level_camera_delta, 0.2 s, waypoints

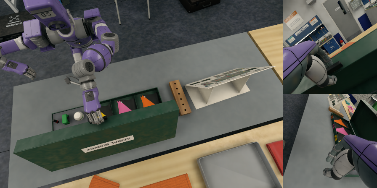R -688 809 464, 0 100 0, 99 0 -16, 18, tips 15 30 124, 21 63 125, 4 63 125, -13 63 122. L -217 677 161, 11 91 -40, -24 42 87, 25, tips 15 -27 124, 21 -67 125, 4 -67 126, -12 -67 121. Base. Camera 1022, -2 93 38, 100 2 0

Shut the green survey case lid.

R500500500500500500501t500499500i500501501r500499500 L496504513496500499499t500500500i500501500m500501500r499501500
